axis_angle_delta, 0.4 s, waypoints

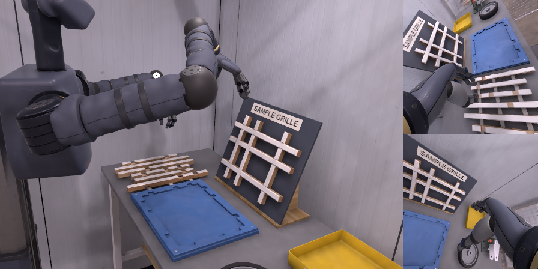R 554 11 492, 0 0 -100, 100 0 0, 96, tips 15 -12 123, 21 106 124, 4 106 125, -13 107 122, -28 104 102. L 435 495 251, -9 3 -100, -56 82 7, 30, tips 15 -25 124, 24 -69 125, 6 -69 125, -10 -40 66, -21 -39 60. Camera 209 -969 712, 25 91 -33, 97 -26 3

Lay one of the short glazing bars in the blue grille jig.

right position: 0.0 0.0 0.0
left position: -2.1 -0.3 -16.3; rotation: -0.12 -0.24 -0.96 21.1; gripper: 3.0; thumb: 0.0 0.0 0.0; index: 0.0 0.0 0.0; middle: 0.0 0.0 0.0; ring: -0.1 0.0 0.0; little: 0.0 0.0 0.0
